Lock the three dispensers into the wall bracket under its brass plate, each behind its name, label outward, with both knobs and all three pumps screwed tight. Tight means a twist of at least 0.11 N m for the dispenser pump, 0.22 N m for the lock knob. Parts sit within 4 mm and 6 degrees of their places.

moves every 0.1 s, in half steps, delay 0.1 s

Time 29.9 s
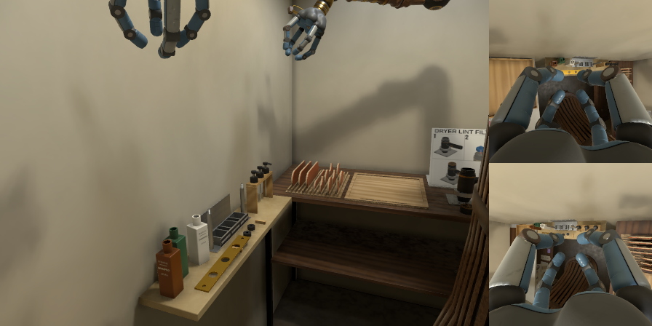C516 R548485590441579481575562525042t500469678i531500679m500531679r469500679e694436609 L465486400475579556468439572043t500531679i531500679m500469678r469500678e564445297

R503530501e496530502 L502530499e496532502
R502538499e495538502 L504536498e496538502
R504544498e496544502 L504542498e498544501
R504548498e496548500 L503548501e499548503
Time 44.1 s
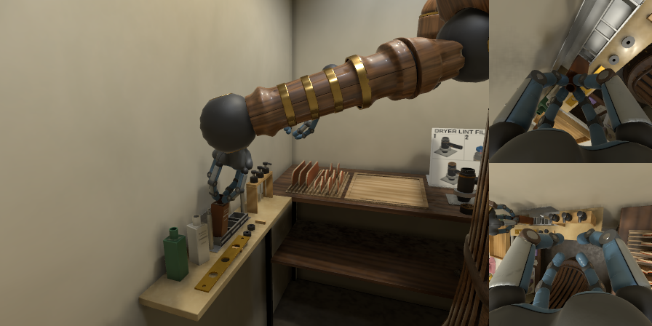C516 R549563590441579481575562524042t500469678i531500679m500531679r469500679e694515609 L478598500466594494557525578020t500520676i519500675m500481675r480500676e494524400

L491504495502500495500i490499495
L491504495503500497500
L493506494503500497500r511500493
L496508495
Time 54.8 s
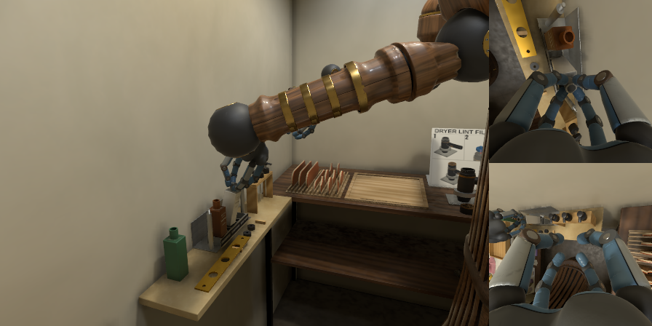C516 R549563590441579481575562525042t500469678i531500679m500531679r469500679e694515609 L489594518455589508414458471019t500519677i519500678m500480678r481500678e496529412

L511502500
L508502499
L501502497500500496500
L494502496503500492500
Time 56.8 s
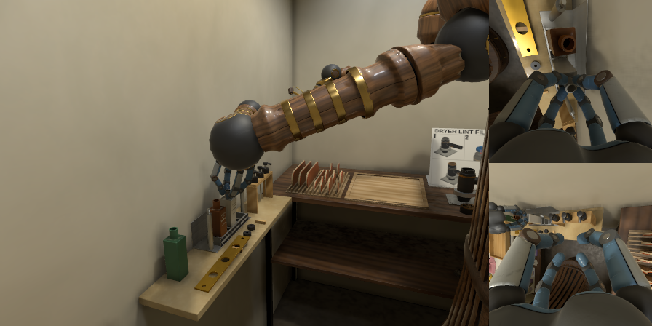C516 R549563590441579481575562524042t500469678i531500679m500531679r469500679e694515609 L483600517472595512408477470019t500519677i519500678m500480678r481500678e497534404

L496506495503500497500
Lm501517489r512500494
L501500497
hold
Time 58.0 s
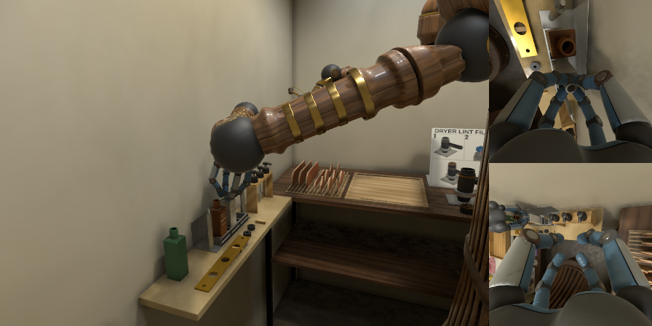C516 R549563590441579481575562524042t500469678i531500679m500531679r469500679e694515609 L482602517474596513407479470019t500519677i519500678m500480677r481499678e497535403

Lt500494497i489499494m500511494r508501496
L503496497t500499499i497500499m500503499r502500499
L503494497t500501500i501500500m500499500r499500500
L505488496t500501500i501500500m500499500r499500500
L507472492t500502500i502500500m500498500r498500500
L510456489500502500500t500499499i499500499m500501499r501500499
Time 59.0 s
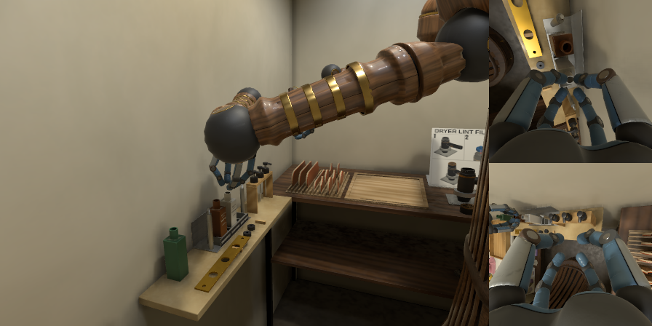C516 R549563590441579481575562524042t500469678i531500679m500531679r469500679e694515609 L484588511472595513405475479032t500526677i526500678m500474677r474499677e494526395

L453500396481554511500
L452502394480556513500t500502501i502500501m500498501
L451502397478554514500r499500500
L451502397478554514500
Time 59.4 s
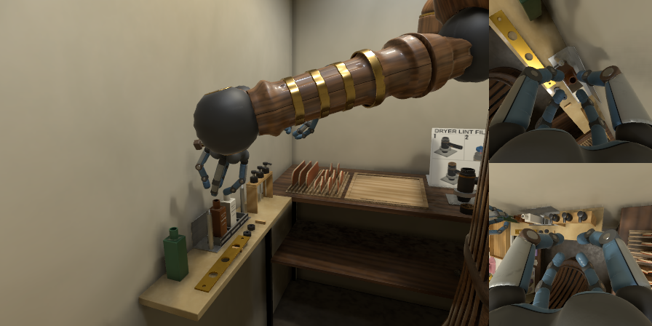C516 R549563590441579481575562525042t500469678i531500679m500531679r469500679e694515609 L474588489467594511409466522042t500531679i531500679m500469679r470500679e494516374

L454502398477554512500
L453502396477552512500
L454502398477552512500e520440427
L457502403477548512500
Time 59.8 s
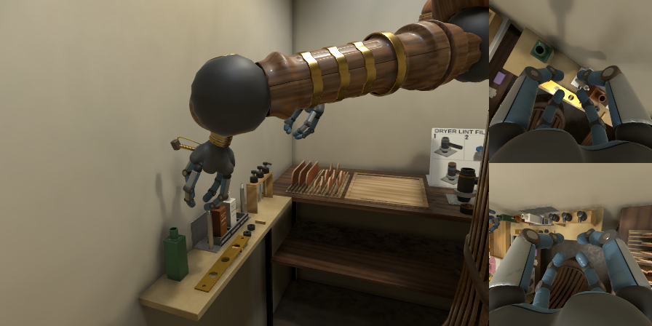C516 R549563590441579481575562524042t500469678i531500679m500531679r469500679e695515609 L463589467462592510430465562043t500531679i531500679m500469679r469500679e498504355

L467500423482538508500
L478500446487526506500
L490500472493514503500
hold
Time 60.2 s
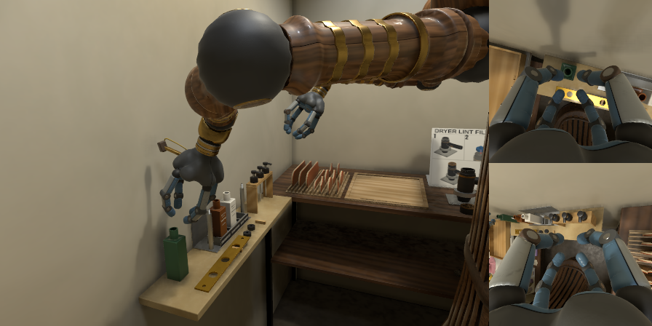C516 R549563590441579481575562525042t500469678i531500679m500531679r469500679e694515609 L456589452459591509451470582043t500531679i531500679m500469679r469500679e502497346

L501498497
hold
L499502498
L492518501
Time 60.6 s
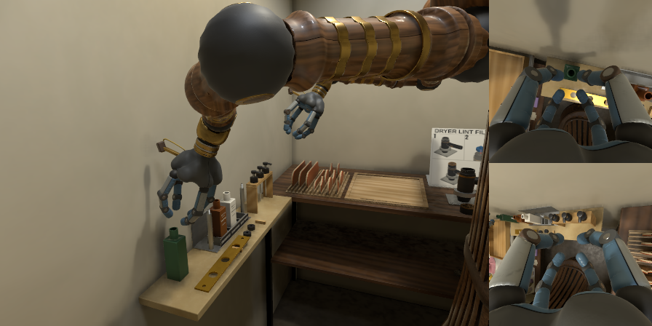C516 R549563590441579481575562524042t500469678i531500679m500531679r469500679e694515609 L456589452459591508452470583043t500531679i531500679m500469679r469500679e502497346

L482536504
L480540505
L484536503
L485532500
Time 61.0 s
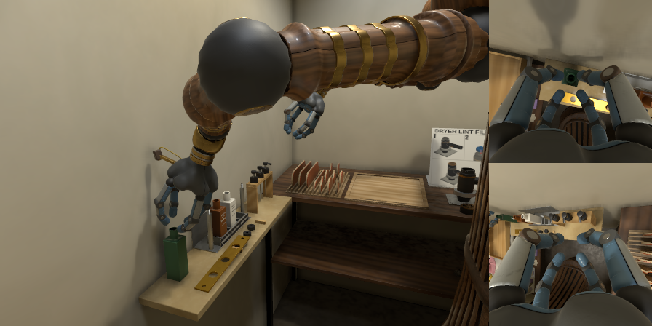C516 R549563590441579481575562525042t500469678i531500679m500531679r469500679e694515609 L452596453459591508452471583043t500531679i531500679m500469679r469500679e501502349

L487528499t500497500i497500500m500503500r503500500
L493520499t500498499i497500499m500503499r502500499
L500510500t500494497i491500496m500509496r508500496
Lt500499500i499500500m500501500r501500500
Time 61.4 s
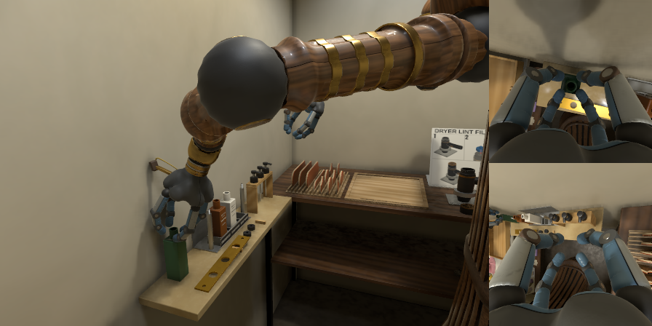C516 R549563590441579481575562525042t500469678i531500679m500531679r469500679e694515609 L449602453459591508452471583038t500529678i529500679m500471678r471500678e501505351

Lt500496499i495500498m500505498r505500498
Lt500495498i493500497m500507497r507500497
Lt500498501i498500501m500502501r501500501
L503500497t500495502i495500503m500505503r504500503
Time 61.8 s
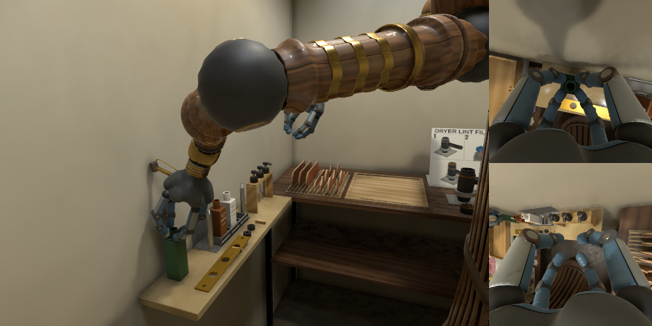C516 R549563590441579481575562525042t500469678i531500679m500531679r469500679e694515609 L449602453459591508452470582026t500524676i522500676m500478676r478500675e501505351

Lt500493502i506500503m500506503r493500503
Lt500499500i499500500m500501500r501500500
Lt500496497i492500496m500507495r508500496
Lt500491494i484500493m500514491r516500493
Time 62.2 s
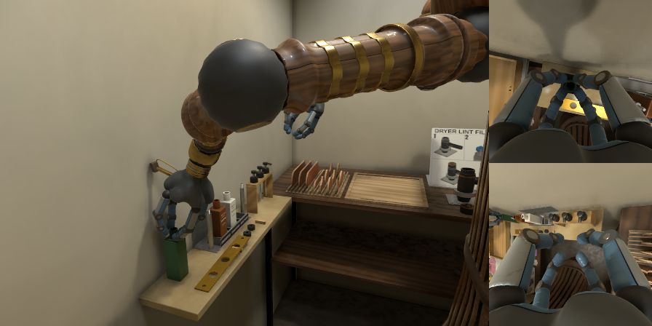C516 R549563590441579481575562525042t500469678i531500679m500531679r469500679e694515609 L450602453459591508452470582023t500522679i523500679m500479679r475500678e501505350

Lt500489494i483500491m500516491r516500492
Li486500492m500514492
hold
Li487500493
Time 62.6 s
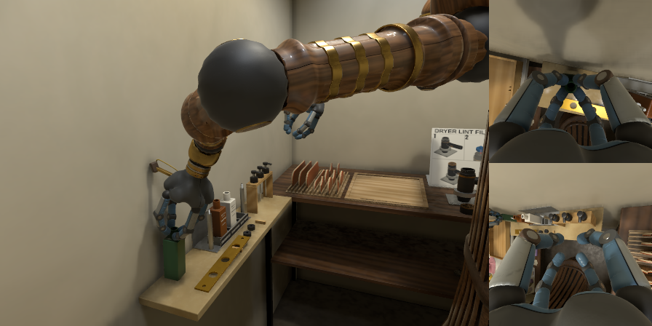C516 R549563590441579481575562524042t500469678i531500679m500531679r469500679e694515609 L450602453459591508452470582019t500520678i519500677m500481677r480501677e501505350

L499500498
hold
hold
hold
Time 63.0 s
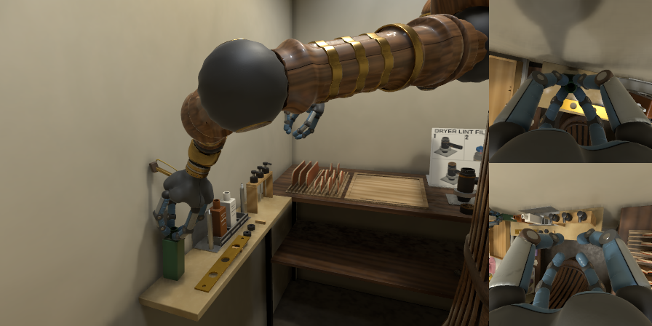C516 R549563590441579481575562525042t500469678i531500679m500531679r469500679e694515609 L449602453459591508452470582019t500520678i519500677m500481677r480501677e501505351

L515488493499506498500
L526476489496516495500
L523480492490538493500
L514494498484556489500i488502494m501513493r514499493
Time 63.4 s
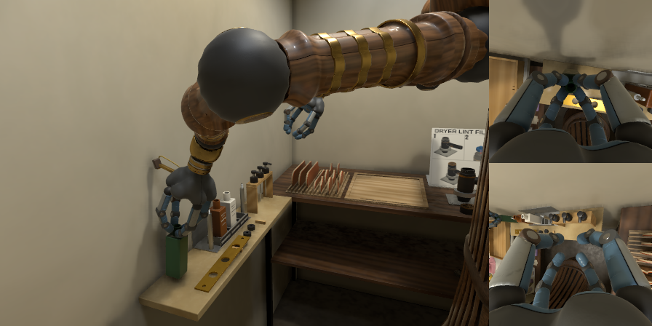C516 R549563590441579481575562525042t500469678i531500679m500531679r469500679e694515609 L453599452463592511464475590019t500520678i518500677m500481677r480501677e501500348

L507500501484564488500
L504498505487568486500
L506500504490568487500
L508500503493568490500e495474513
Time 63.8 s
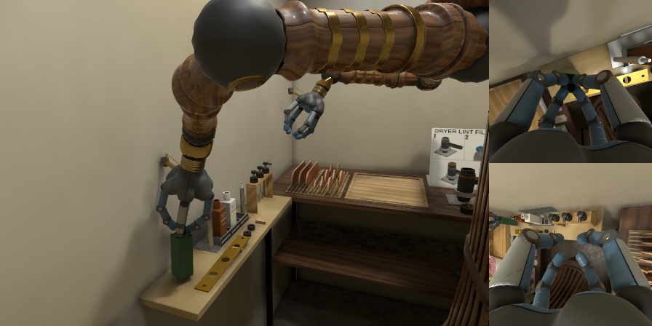C516 R549563590441579481575562524042t500469678i531500679m500531679r469500679e694515609 L455600453478596515511487599019t500520678i519500677m500481677r480500677e500491351

L507498501496566491500
L507498501499566492500
L507500501501566493500
L506502499503566492500
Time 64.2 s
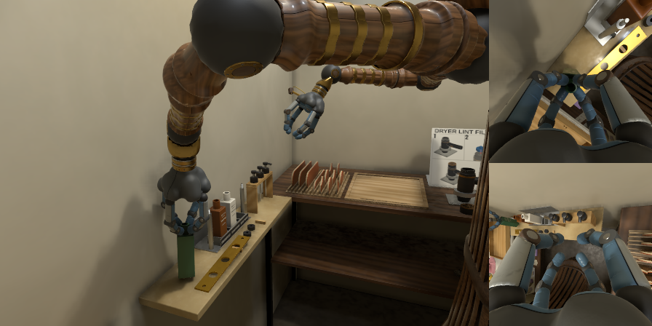C516 R549563590441579481575562524042t500469678i531500679m500531679r469500679e694515609 L457600454493598521557487581019t500520678i519500677m500481677r480500677e500490351

L505502502506568493500
L506502504509568496500
L507500501507558497500
L507500501507542497500
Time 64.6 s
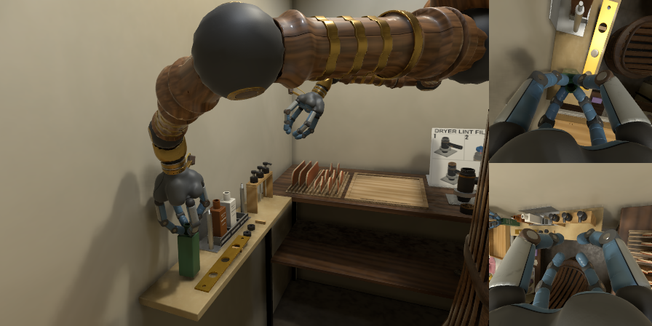C516 R549563590441579481575562525042t500469678i531500679m500531679r469500679e694515609 L459601455508596525588481544019t500520678i519501677m500481677r480500677e500497351

L504500500506526499500
hold
L502498499500502500500
L502498499
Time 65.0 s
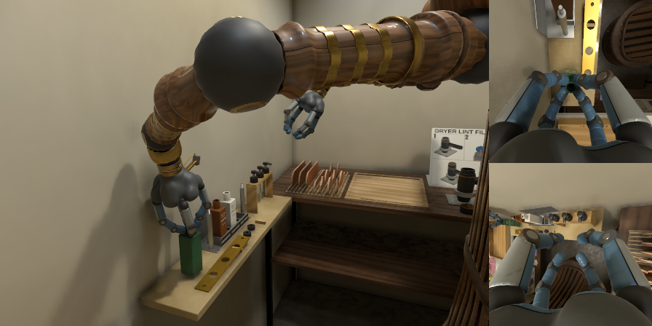C516 R549563590441579481575562525042t500469678i531500679m500531679r469500679e694515609 L459601456512596527592480533019t500520678i519501677m500481677r480500677e500499351

Lm500512494r514499492
L497498497501500497500
L492500497502500495500
L492502497501500493500
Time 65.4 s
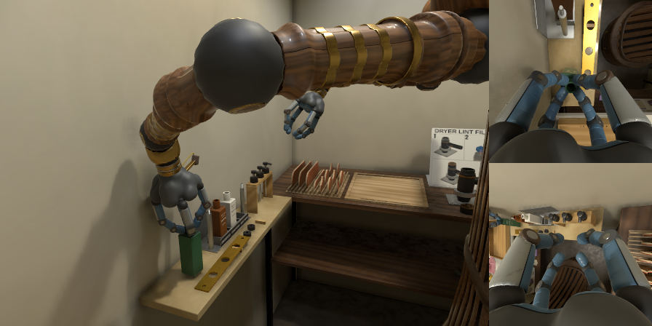C516 R549563590441579481575562525042t500469678i531500679m500531679r469500679e694515609 L459601456513595527592478533019t500520677i519501677m500481678r480500677e500500351

L497504497
L499506498
hold
hold
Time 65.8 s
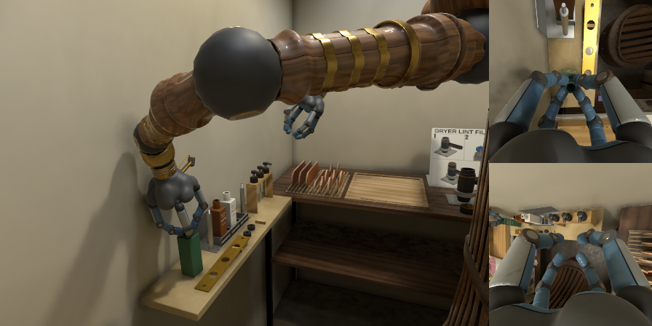C516 R549563590441579481575562525042t500469678i531500679m500531679r469500679e694515609 L458602456516595527591476533019t500520677i519501677m500481678r480500677e499502352

hold
L503500497499500503500
L503502497t500493496i490500495m500509495r511500494
Lt500498499i497500498m500503498r504500498
Lt500501500i501500500m500499500r499500500
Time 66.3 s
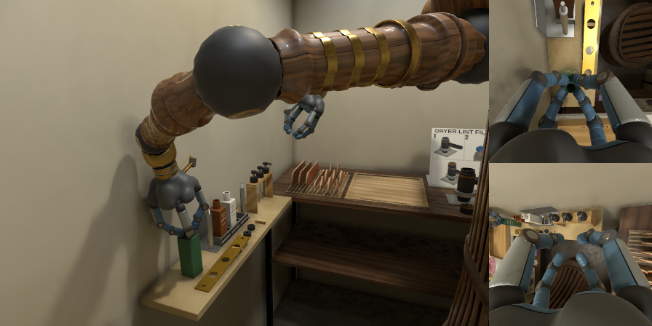C516 R549563590441579481575562525042t500469678i531500679m500531679r469500679e694515609 L458603455515595526592477533020t500520677i519500677m500481678r480500677e499501352

L501498497t500501500m500499500r499500500
L500492496t500502500i502500500m500498500r498500500
L497476493t500502500i502500500m500498500r498500500
L497460488499496503500t500506500i506500500m500493500r494500500
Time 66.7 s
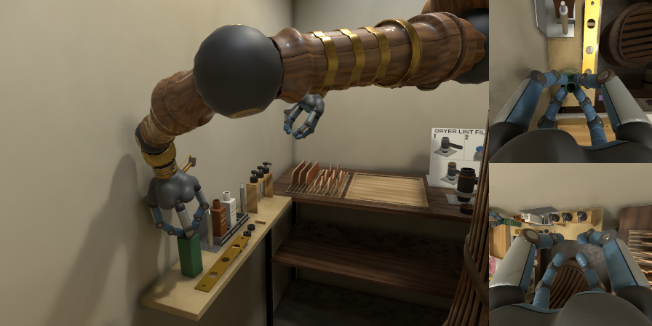C516 R549563590441579481575562524042t500469678i531500679m500531679r469500679e694515609 L457600455515595526592477533025t500522678i521500677m500478678r477500677e500500352

L501450488490484507500t500508501i509500501m500492501r493500501
L508448494482472513500m500492501r494500501
L516462506477460517500t500504501i506500502r496500501
L519482513476454520500i503500501
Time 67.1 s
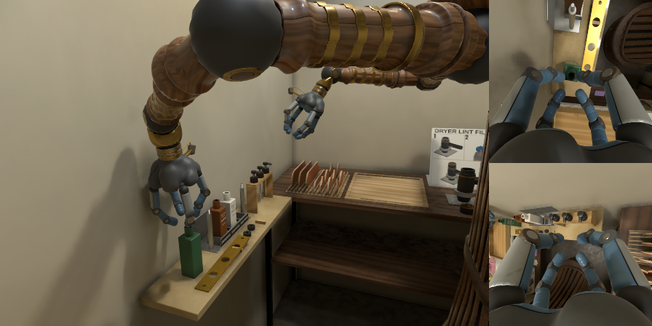C516 R549563590441579481575562525042t500469678i531500679m500531679r469500679e694515609 L458591454502599517584490553041t500530679i530500678m500470679r471500678e499485353

L520494515479454521500t500501500
L520496515480454524500r499500500e483458560
L521494513482454528500e482500552
L523494512485452531500e480538548
